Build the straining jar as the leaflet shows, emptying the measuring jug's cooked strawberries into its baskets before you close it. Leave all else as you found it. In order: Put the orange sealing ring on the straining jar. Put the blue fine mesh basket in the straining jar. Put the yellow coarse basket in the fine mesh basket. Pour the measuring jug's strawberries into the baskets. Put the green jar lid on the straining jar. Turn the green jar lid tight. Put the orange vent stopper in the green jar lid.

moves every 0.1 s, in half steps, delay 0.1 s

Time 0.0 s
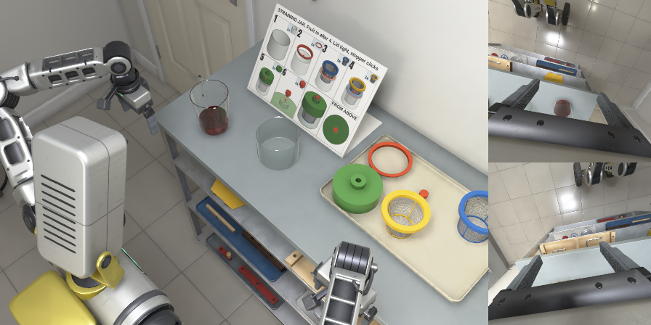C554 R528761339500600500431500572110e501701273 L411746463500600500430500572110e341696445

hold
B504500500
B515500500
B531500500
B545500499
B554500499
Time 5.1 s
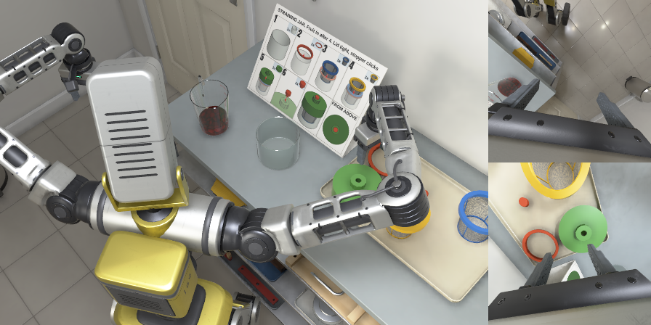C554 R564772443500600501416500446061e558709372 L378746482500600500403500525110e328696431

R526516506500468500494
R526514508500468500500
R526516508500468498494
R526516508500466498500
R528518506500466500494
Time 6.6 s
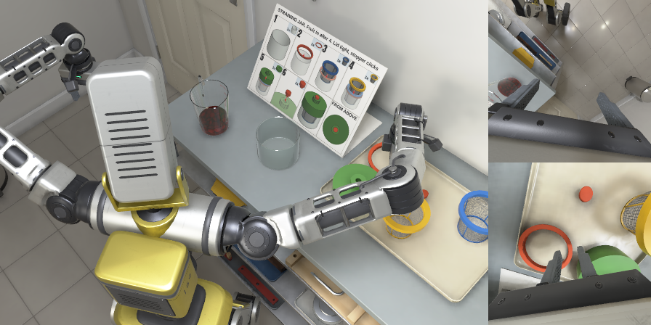C554 R582796449500600500479500402030e559718383 L378746482500600500403500525110e328696431

R500518500
R500506500
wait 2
R500500500
R500502498
R498506498
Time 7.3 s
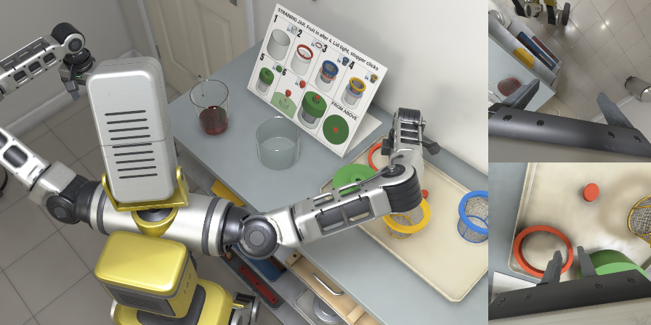C554 R582799449500600500481500402030e559720385 L378746482500600500403500525110e328696431

R498510500
R500512502500500500497
R500512502
R498512500
R498510500
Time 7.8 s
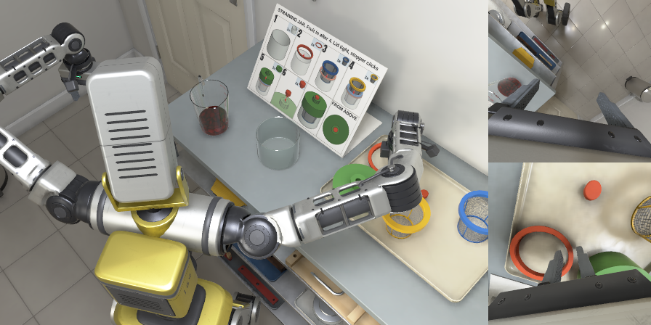C554 R582802449500600500481500402027e559720386 L378746482500600500403500525110e328696431

R500510500
R500512500
R498512500
R498512502
R498510502e495492508
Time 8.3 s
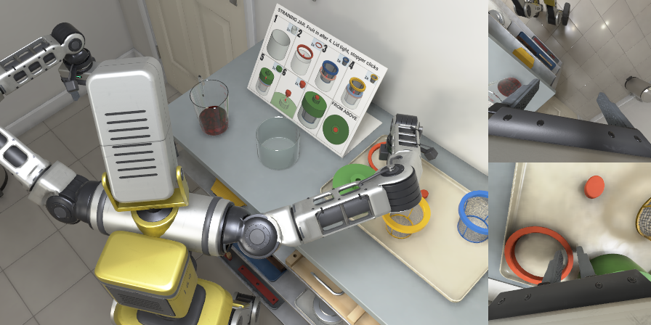C554 R581805449500600500481500402027e559721386 L378746482500600500403500525110e328696431

R500506500e495490510
Re498494504
hold
hold
hold
R500500500500500500494
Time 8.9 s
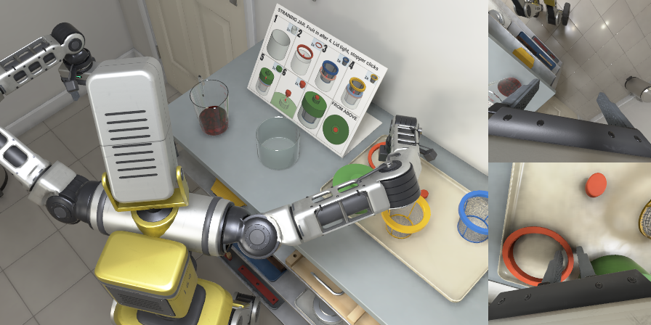C554 R581806449500600500481500402027e559720388 L378746482500600500403500525110e328696431

hold
R500500500500500500494
R500500500500500500494
R500500500500500500494
R500500500500500500494
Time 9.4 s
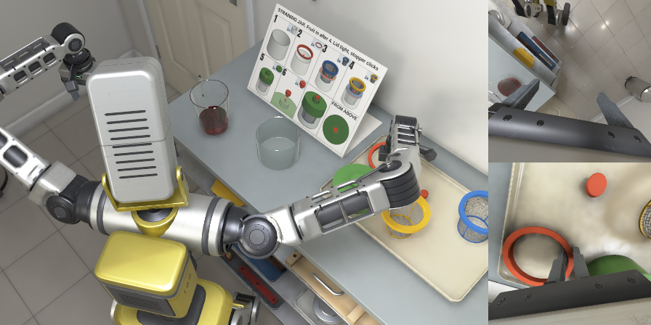C554 R581806449500600501481501402013e559720388 L378746482500600500403500525110e328696431

hold
R500502500500500500497
hold
R500500500500500500497
R500500500500500500497
R500500500500500500497
R500500500500500500497
R500500500500500500497
R500500500500500500497
R500496500500500500497
R498484500500500500497
R498468500500500500497
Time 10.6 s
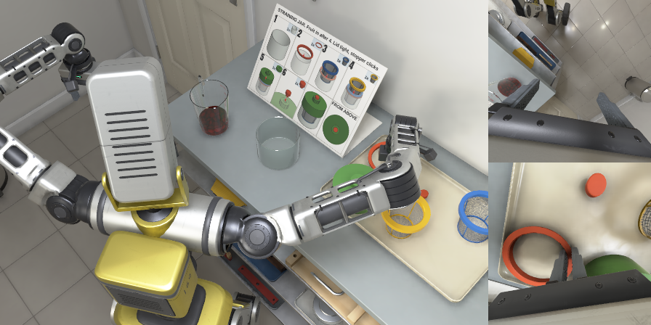C554 R581806449500600500481500402010e559720388 L378746482500600500403500525110e328696431

R500454500500500500497
R498446498500500500497
R494442496500502500497
R488442493500502500497
R479446489500504500497
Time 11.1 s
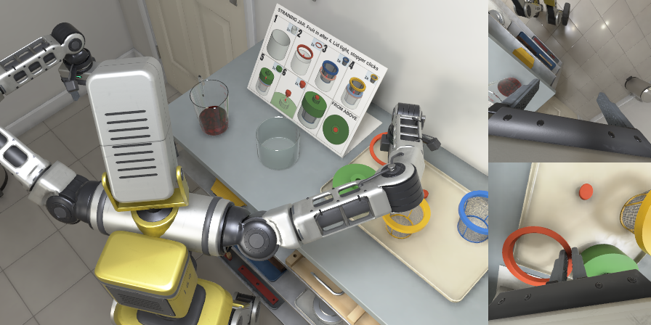C554 R580792448500600501480501402010e559716383 L378746482500600500403500525110e328696431

R469452482500506500497
R460456475498506500497
R454458473498506500497
R452464473500508502500
R450466473500508502500
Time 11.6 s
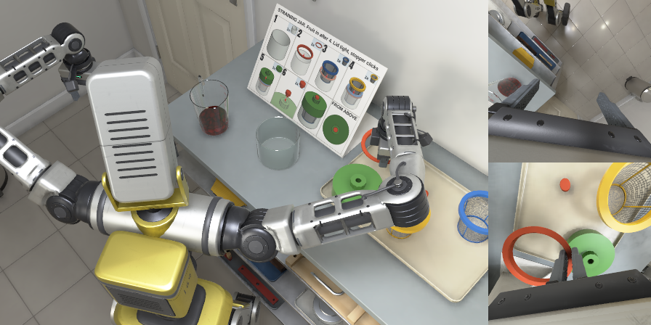C554 R570780443501600501475501403010e559713374 L378746482500600500403500525110e328696431

R446466472500508500497
R443468478500508500500
R443476488500508502500
R442484498498510502497
R437490506498510500497
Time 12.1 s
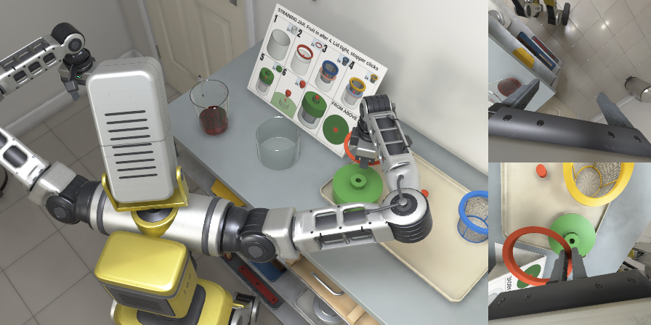C554 R556772437500600501467501406010e559713365 L378746482500600500403500525110e328696431

R433494510500510500497
R433498512500510502497
R435498512500512502497
R435498512500512500497
R435500512500510500497
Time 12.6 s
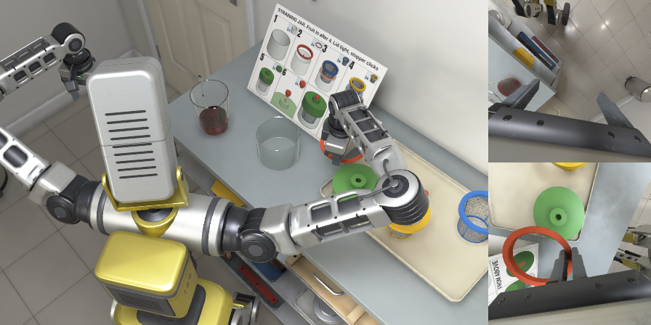C554 R538771440501600500457500409010e556705371 L378746482500600500403500525110e328696431

R435500514502510502497
R435500518502510502497
R437500520500510500497
R436500524500510500497
R438502532500508502497
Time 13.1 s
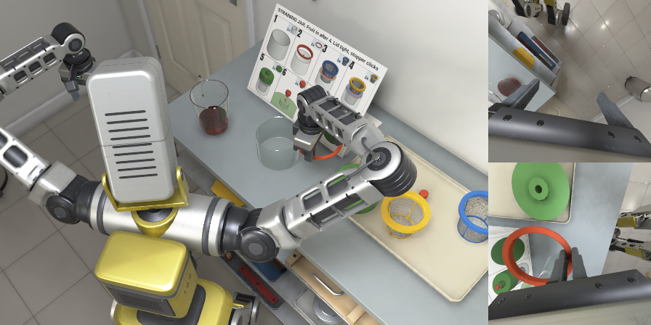C554 R520771444501600500449500414010e550696381 L378746482500600500403500525110e328696431

R439504538500506502497e474488560
R441508542500506500497e482508565
R443510544502506500497e488520563
R445506543502506500497e486524561
R447504541502504502497e484522557
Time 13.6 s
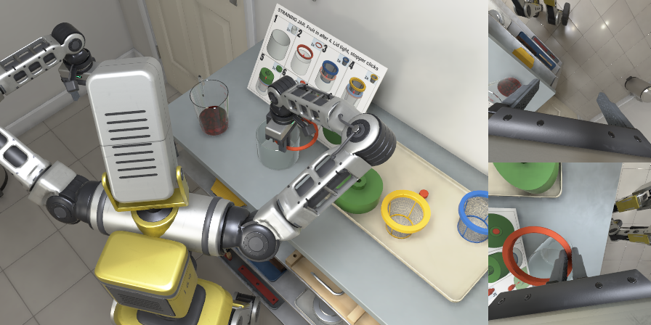C554 R504773455501600500444501417010e543695398 L378746482500600500403500525110e328696431

R452506535500504502500e481516551
R460506529500504500497e479510541
R469506522e482508531
R479502515502502500497e489506519
hold
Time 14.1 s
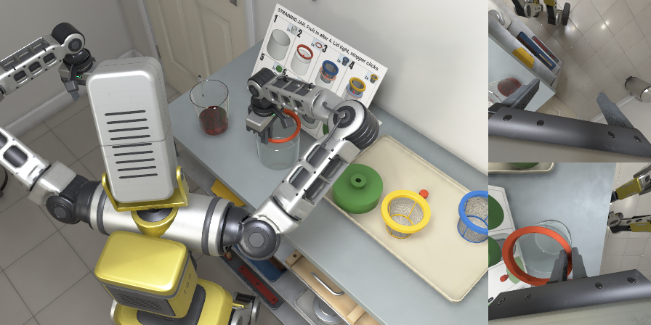C554 R493774463501600500441500419010e538699410 L378746482500600500403500525110e328696431

hold
hold
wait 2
R502504500
R502508500
R502512500
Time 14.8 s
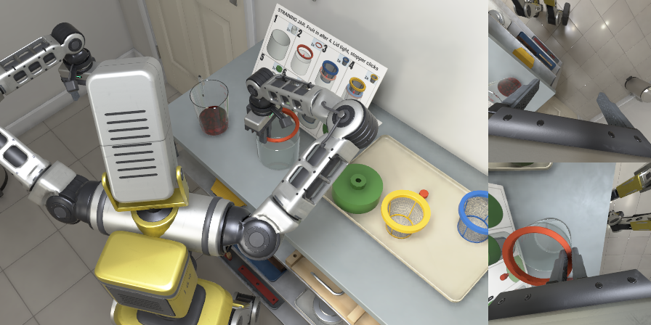C554 R493774463500600501441501419010e538699411 L378746482500600500403500525110e328696431

R502510502
R500510500
R500510500
R500510500
R502510502
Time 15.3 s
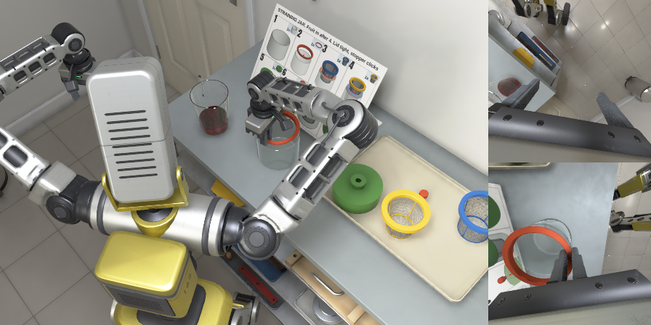C554 R493777463500600501441501419010e538700412 L378746482500600500403500525110e328696431

R502510502
R502512500
R502512498
R500512498
R500508500
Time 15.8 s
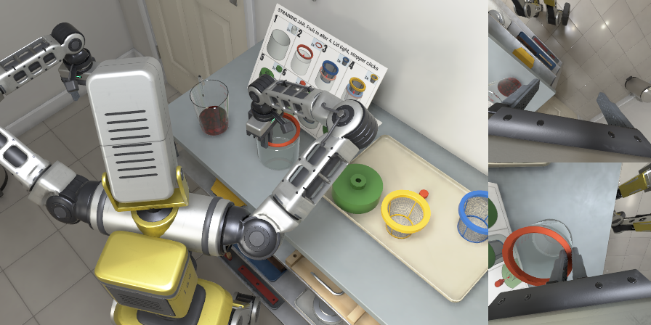C554 R494780464500600501441501419010e538701413 L378746482500600500403500525110e328696431

R500506502
R502504502
R502504500
R500504500
R500506500
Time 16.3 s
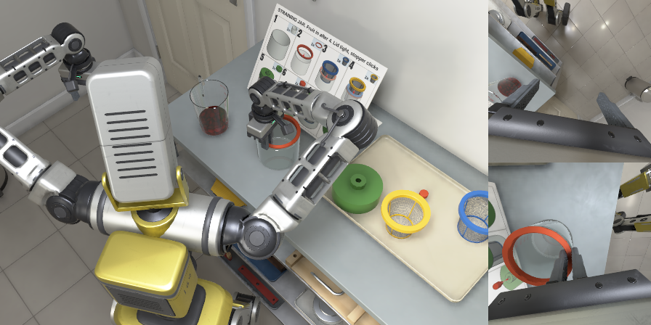C554 R494782464500600501441501419010e538702413 L378746482500600500403500525110e328696431

R500506500
R500500500
hold
hold
hold
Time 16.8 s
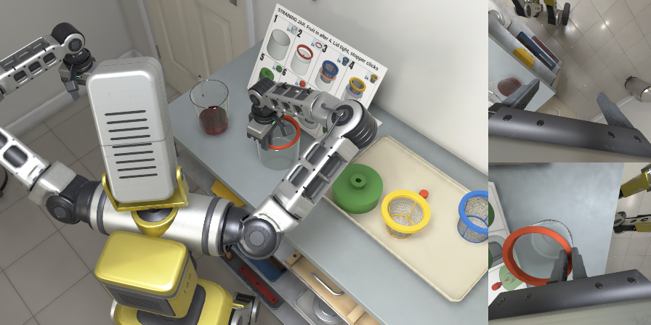C554 R494782464500600501441501419010e538702413 L378746482500600500403500525110e328696431

hold
hold
R500500500500500500518
hold
R502500500
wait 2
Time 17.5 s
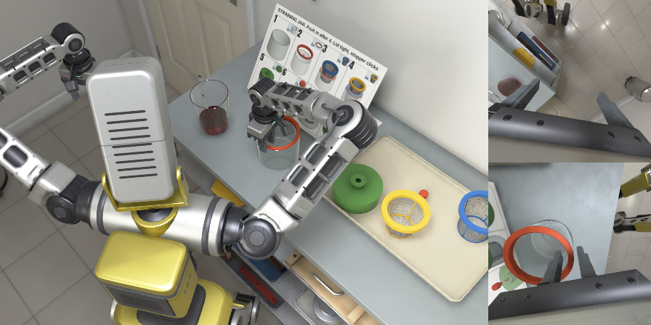C554 R494782464500600501441501419028e538702413 L378746482500600500403500525110e328696431

hold
R498502500
R496504498
R496506496
R496504494
R496504494
R496502494
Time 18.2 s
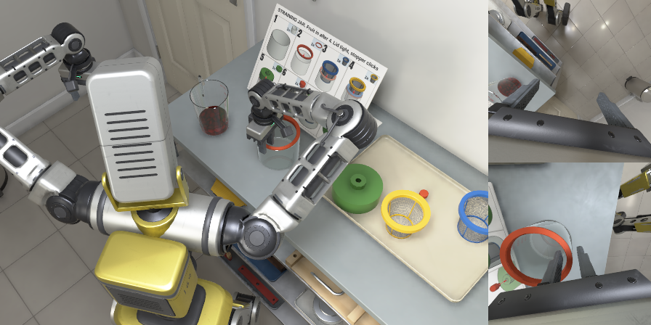C554 R493783463500600501441501419028e538702414 L378746482500600500403500525110e328696431

R496502496
R496500496
R496500496
R496500498
R498500498
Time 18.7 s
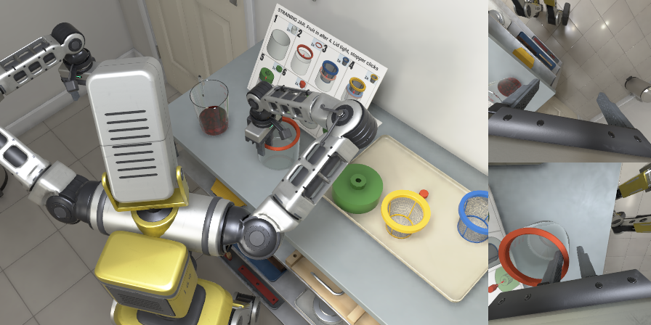C554 R492784462500600501441501419028e538702413 L378746482500600500403500525110e328696431

hold
hold
R502486500
R504470502
R508452505e507492484
